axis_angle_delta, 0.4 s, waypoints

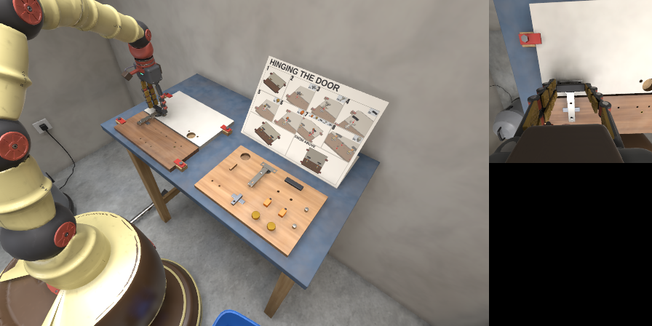R 553 298 41, 0 0 -100, 0 -100 0, 63. Base. Camera 127 -486 642, 52 40 -76, 63 -78 2

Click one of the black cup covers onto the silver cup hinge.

position: 0.0 0.1 -0.3; gripper: 5.3
